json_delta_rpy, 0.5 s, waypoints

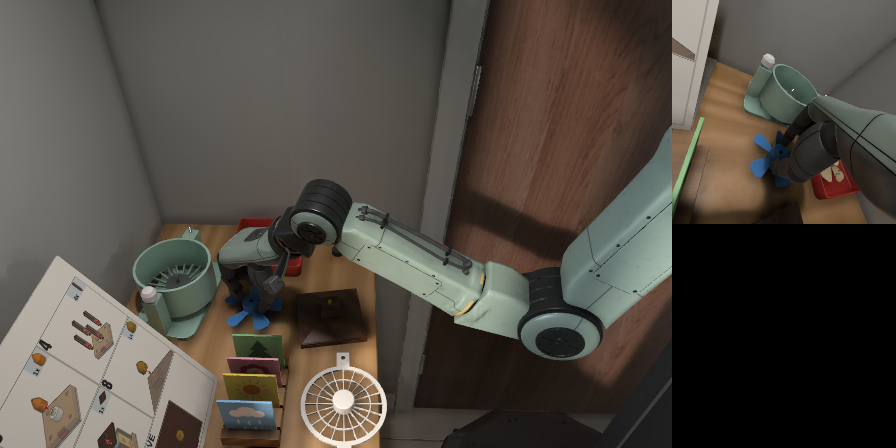R 634 -138 785, 4 -1 -100, 88 -47 4, 12, tips 20 33 149, 21 76 150, 8 53 81, -13 50 72. Base. Camera 468 411 1426, 3 -76 -65, -100 -4 0

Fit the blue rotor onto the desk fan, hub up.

{"arm": {"position": {"x": 8.5, "y": -2.8, "z": 101.8}, "rotation": {"roll": -0.1, "pitch": 0.2, "yaw": 27.3}, "grip": 0.00, "thumb": {"thumb_x": 0.6, "thumb_y": 5.3, "thumb_z": -1.1}, "index": {"index_x": 0.8, "index_y": -6.0, "index_z": -1.4}, "middle": {"middle_x": -0.1, "middle_y": 0.0, "middle_z": -0.2}, "ring": {"ring_x": 0.0, "ring_y": 0.0, "ring_z": -0.1}}}
